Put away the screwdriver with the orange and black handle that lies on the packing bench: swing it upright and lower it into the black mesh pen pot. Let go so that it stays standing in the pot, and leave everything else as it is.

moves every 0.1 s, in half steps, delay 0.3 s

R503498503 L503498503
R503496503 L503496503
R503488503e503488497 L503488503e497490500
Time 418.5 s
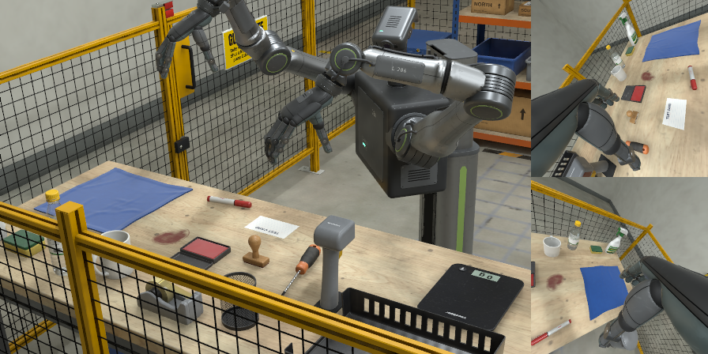C525 R440650753500600500401500483114t518487647i525624648m505625649r485625645l467623622e496657810 L510679670500600500599500517114t518513647i525376648m505376649r485375645l467377622e618645661

R504478504e501478499 L503478503e497480500
R504466504e501466499 L503464503e496468498
R504454504e503454497 L503452503e497456500
R503442503e506438498 L503440503e498442504
R503430503e511424498 L503430503e498430510
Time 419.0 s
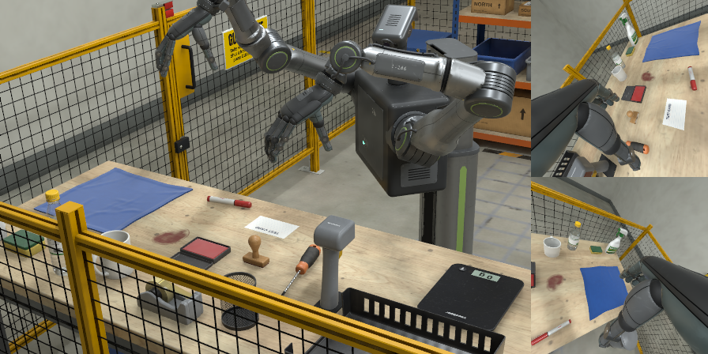C525 R440648753500600500401500483114t518487647i525624648m505625649r485625645l467623622e496655810 L510677670500600500599500517114t518513647i525376648m505376649r485375645l467377622e618643661

R504426504e514420498 L503426503e499426511
R504430504e510426499 L503430503e498430507
R504436504e506434498 L503434503e497436503
R503438503e503436497 L501438501e497440500
R503438503e503436497 L501438501e497440500
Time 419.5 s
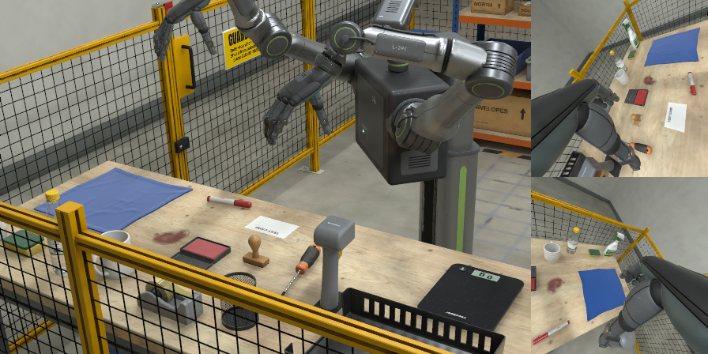C525 R440634753500600500401500483114t518487647i525624648m505625649r485625645l467623622e497642810 L510663670500600500599500517114t518513647i525376648m505376649r485375645l467377622e618630663

R503438503e504436499 L503436503e497438500
R504438504e501440499 L503438503e497442497
R504438504e501438499 L504436504e496440498
R502438506e503436497 L503436503e496440498
R503436503e506434498 L503436503e496438501
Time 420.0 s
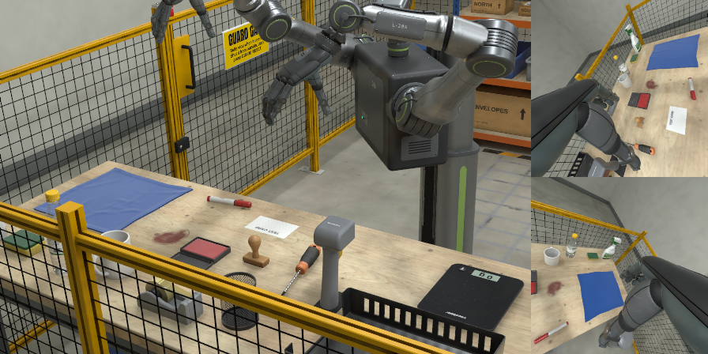C525 R440624753500600500401500483114t518487647i525624648m505625649r485625645l467623622e497630810 L510653670500600500599500517114t518513647i525376648m505376649r485375645l467377622e618618663

R503436503e506434498 L503436503e497436503
R504438504e503438497 L503438503e496440498
R504436504e504436499 L503436503e497438500
R504438504e503438497 L503436503e496440498
R504436504e504434499 L503436503e497438500
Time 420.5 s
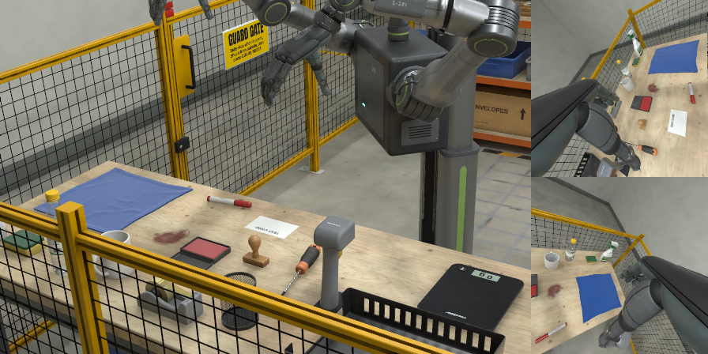C525 R440612753500600500401500483114t518487647i525624648m505625649r485625645l467623622e497618810 L510641670500600500599500517114t518513647i525376648m505376649r485375645l467377622e618607663

R504438504e504436499 L503436503e497438500
R504438504e503438497 L503438503e497440500
R504440504e503438497 L503438503e496440498
R504438504e503438497 L503438503e496440498
R503442503e500442497 L503440503e496444496
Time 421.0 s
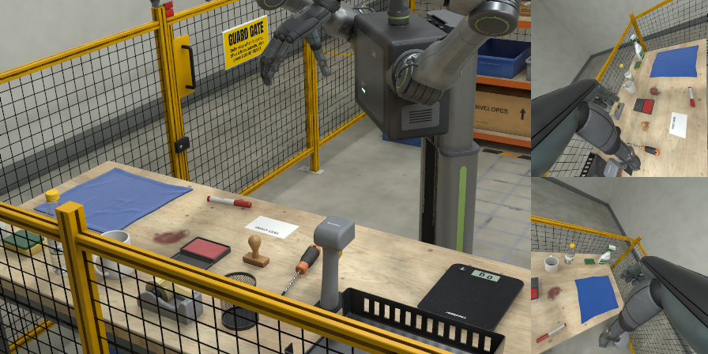C525 R440600753500600500401500483114t518487647i525624648m505625649r485625645l467623622e497606810 L509629670500600500599500517114t518513647i525376648m505376649r485375645l467377622e618595663

R503448503e495450497 L504446504e495450488
R504458504e495462497 L504456504e494462487
R502472506e496474498 L503470503e495474491
R501484504
hold
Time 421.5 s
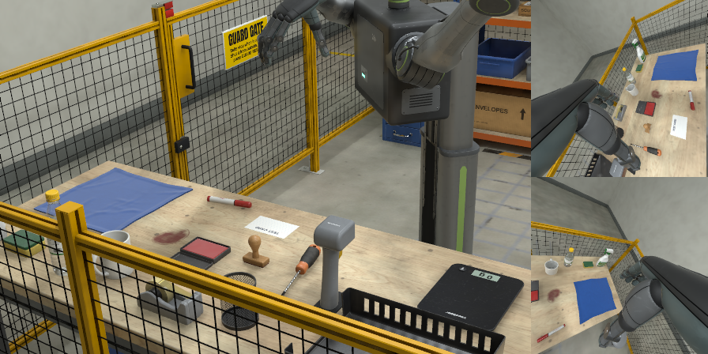C525 R440589753500600500401500483114t518487647i525624648m505625649r485625645l467623622e496597810 L510618670500600500598500517114t518513647i525376648m505376649r485375645l467377622e618585661

R504494504
hold
L505496503
hold
hold
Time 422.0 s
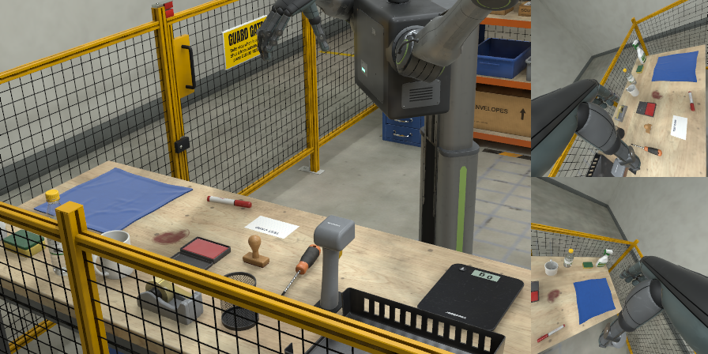C525 R440588753500600500401500483114t518487647i525624648m505625649r485625645l467623622e496595810 L509617670500600500599500517114t518513647i525376648m505376649r485375645l467377622e618583661

L497528500496506498500t500498501i500502501m500502500r500502500l500502501
L490562498493510495500t500494501i500506501m500506500r500506500l500504502
L485602495488516492500t500491501i500509501m500509500r500509500l500506503
L481626493486520491500t500490500i500510500m500511500r500511500l500506503
L482642492484524491500t500490500i500510500m500511500r500511500
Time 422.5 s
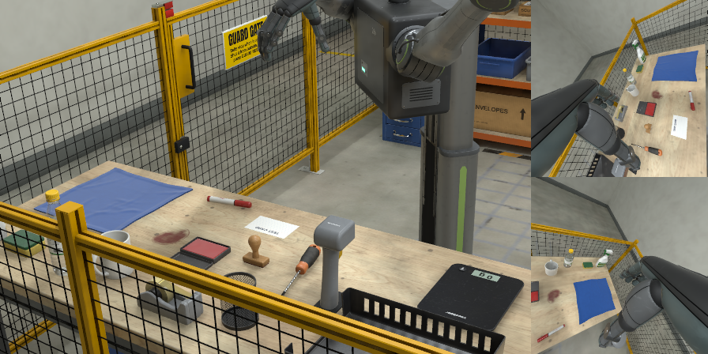C525 R440588753500600500401500483114t518487647i525624648m505625649r485625645l467623622e496595810 L509622670501600498599499514111t518509648i525381650m505379649r485379645l467380624e617585659

L485650492484526491500t500490500i500510500m500511500r500511500l501505502
L489652491482526492500t500489500i500510500m500511500r500511500l501506502
L492652491482526495500t500488500i500510500m500511500r500511500l500506503
L496652490483526496500t500489500i500510500m500511500r500511500l500507503
L501652489485528498500t500497500i500501500m500501500r500505500l500509502e479608449
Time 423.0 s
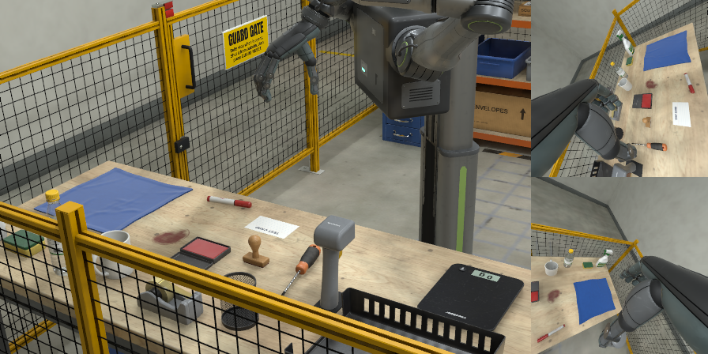C525 R440588753500600500401500483114t518487647i525624648m505625649r485625645l467623622e496595810 L505650667507599487600493499078t518492648i525397650m505396649r485396645l467389628e610596650

L506652486486528499500t500486499i500506499m500504499r500504500l500511501e487606455
L511650485486526502500t499500500i500502500m500502500l500502500e494584466
L517640483487524503500t500498500i500504500m500504500l500501499e501548486
L522630486487524503500t501491499i500507500m500504500l500503500e506528489
L529626488488524505500t500501500i500501500m500501500l500504500e511540488
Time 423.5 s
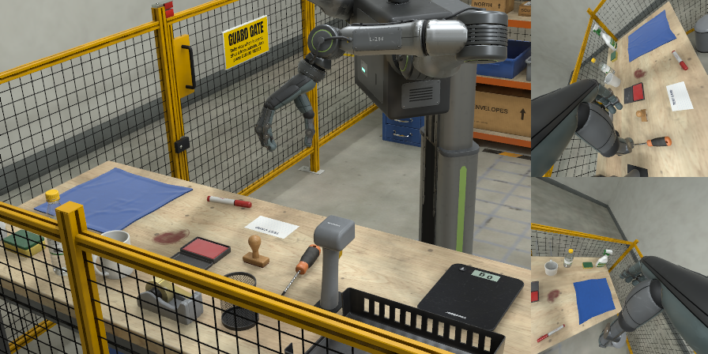C525 R440588753500600500401500483114t518487647i525624648m505625649r485625645l467623622e496595810 L504677664506597477598490484057t518479648i525405649m505404649r485405645l467401630e607612643

L534632484488526508500t500502500l500503500e521574481
L539638481490526509500e535606477
L544642477488526511500e551630476
L545630479489524512500e558632484
L544610483491522511500e557618492
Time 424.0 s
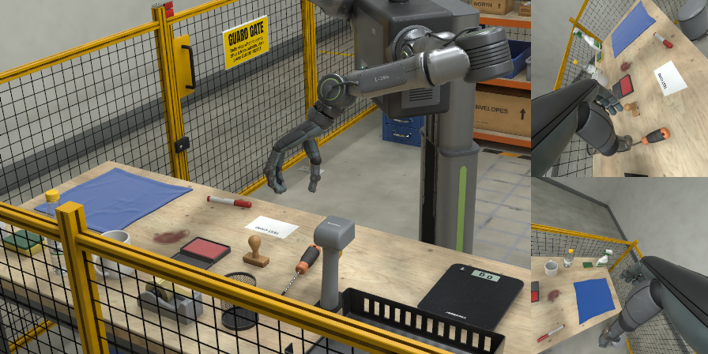C525 R440588753500600500401500483114t518487647i525624648m505625649r485625645l467623622e495595810 L508703660499595469595491469057t518482648i525407649m505406649r485405645l467403630e609622640

L536580489492516509500e548594497
L524546494e531560502
hold
hold
hold
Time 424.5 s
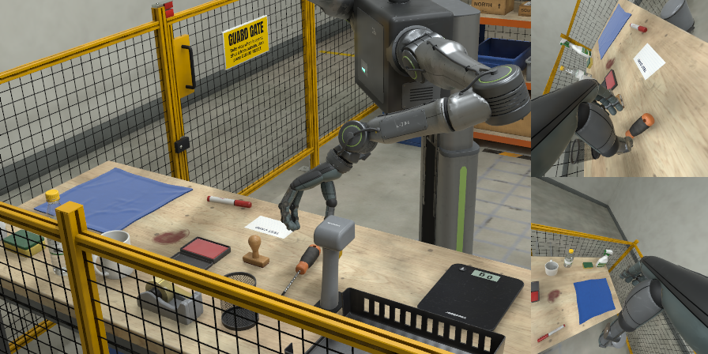C525 R440588753500600500401500483114t518487647i525624648m505625649r485625645l467623622e495595810 L514724656488593465590495457058t518482648i525407649m505406649r485405645l467404630e619641638

hold
hold
L505496503
L503498503
L499512501
L493530501499500499500
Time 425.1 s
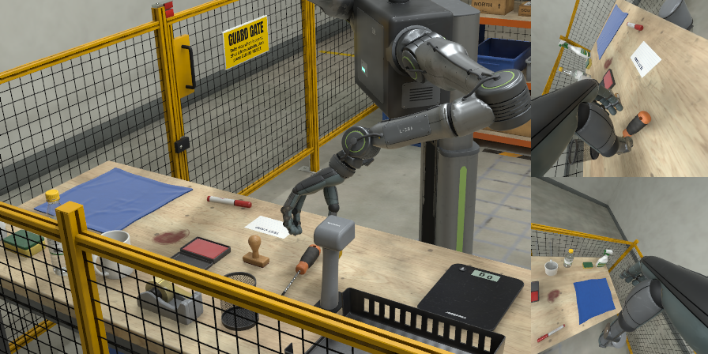C525 R440588753500600500401500483114t518487647i525624648m505625649r485625645l467623622e495595810 L515725656488593464590495456058t518482648i525407649m505406649r485405645l467404630e619642638

L493546501
L494554502
L497552503
L501546504
L501536504
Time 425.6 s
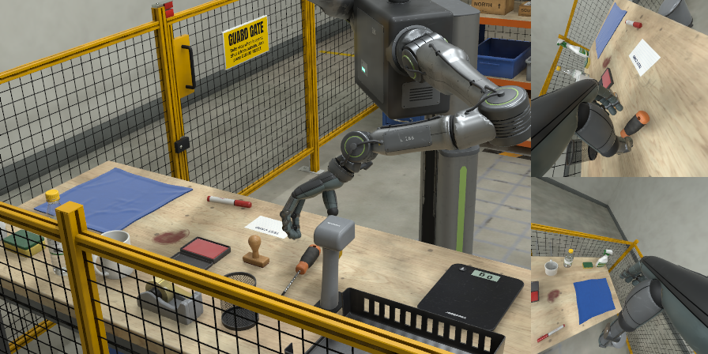C525 R440588753500600500401500483114t518487647i525624648m505625649r485625645l467623622e496595810 L514730656488593464590495456058t518482648i525406649m505406649r485405645l467404630e622660639

L501528504
L503522503
L503516503
L503510503
hold
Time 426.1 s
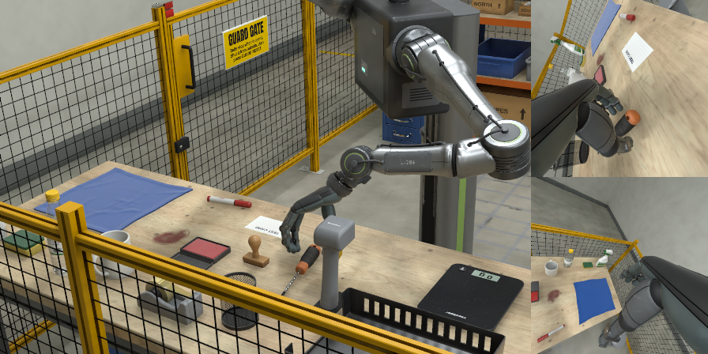C525 R440588753500600500401500483114t518487647i525624648m505625649r485625645l467623622e495595810 L513739656488593464590494456058t518482648i525406649m505406649r485405645l467404630e623675642

hold
hold
hold
hold
hold
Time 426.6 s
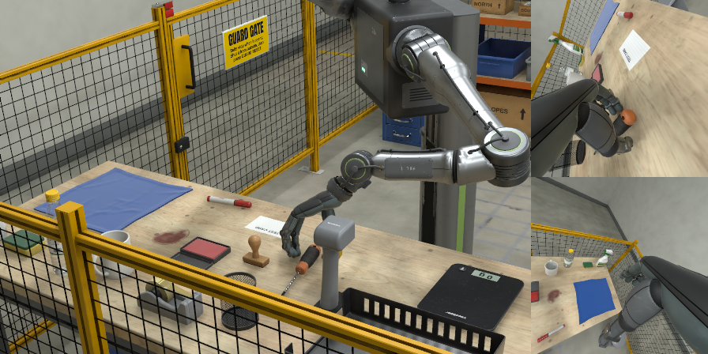C525 R440588753500600500401500483114t518487647i525624648m505625649r485625645l467623622e495595810 L513740656488593464590494456058t518482648i525406649m505406649r485405645l467404630e624677643

L505494503
hold
hold
L503496503
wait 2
Lt500497500i500503500m500502500r500503500l500503500
Lt500495500i500505500m500505500r500505500l500505500
Li500505500r500505500l500505500
Lt500496500i500506500m500505500r500505500l500505500
Lt500496500i500506500m500505500r500505500l500505500
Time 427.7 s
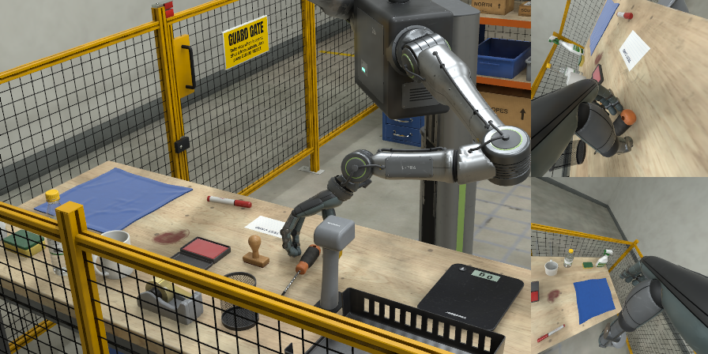C525 R440588753500600500401500483114t518487647i525624648m505625649r485625645l467623622e495595810 L514740656488593464590494456054t518480648i525409649m505408649r485408645l467406630e624676643

Li500506500r500505500l500505500
Lt500496500i500506500m500504500r500505500l500505500
Lt500496500i500506500m500504500r500505500l500505500
Lt500496500i500506500m500504500r500505500l500505500
Lt500496500i500506500m500504500r500505500l500505500
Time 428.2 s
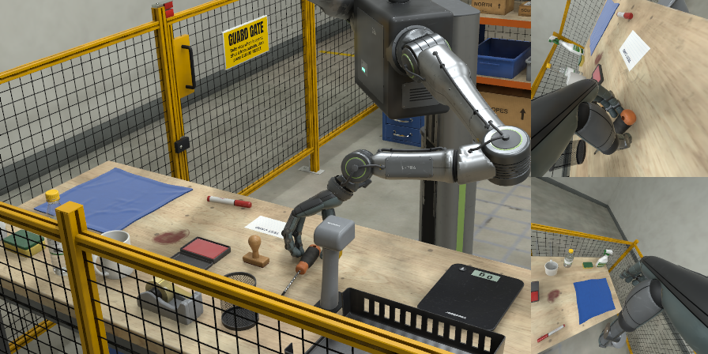C525 R440588753500600500401500483114t518487647i525624648m505625649r485625645l467623622e495595810 L514740656488593464590494456041t518475648i525417649m505415649r485415645l467413630e624676643

Lt500496500i500506500m500504500r500505500l500505500
Lt500501500i500501499m500504500r500505500l500505500
L501492501t500501500m500504500r500505500l500505500
L501480501i500500499m500504500r500505500l500505500
L501462501m500504500r500505500l500505500
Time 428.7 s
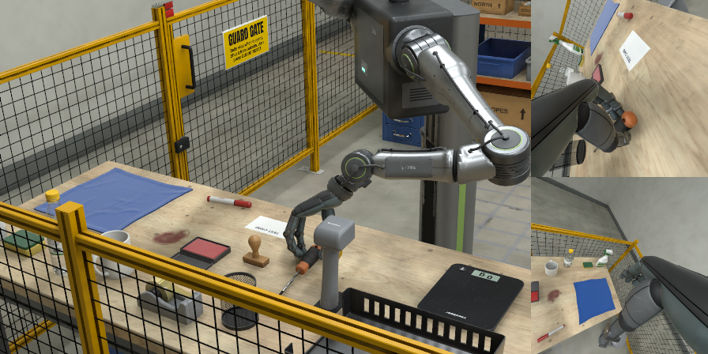C525 R440588753500600500401500483114t518487647i525624648m505625649r485625645l467623622e495595810 L514740656488593464590494456031t518472648i525423650m505422649r485423645l467422630e624676643

L503440503i500499500m500505500r500505500l500505500
L503426503m500505500r500505500l501505500
L503418503m500505500r500505500l501505500
L503426503m500505500r500505500l500505500
L503448503i500499500m500505500r500505500l500505500
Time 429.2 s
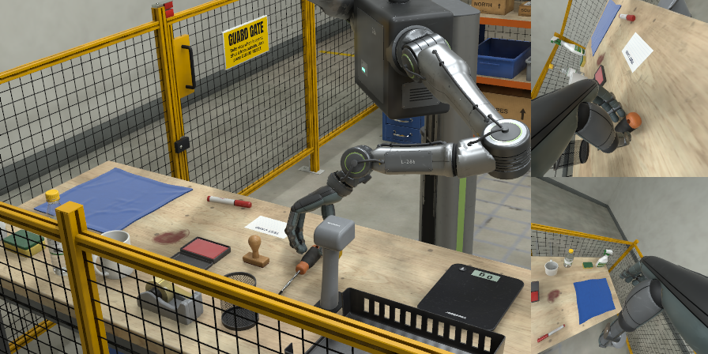C525 R440588753500600500401500483114t518487647i525624648m505625649r485625645l467623622e495595810 L513734656488592464590494456029t518472648i525423649m505427649r485430645l467429630e622664640

Lm500505500r500505500
Lm500505500
Lm500505500
Lt501486498i500505499m500502499r500495500l500495500
Lt500495500i500499500m500501500r500500499l500499500
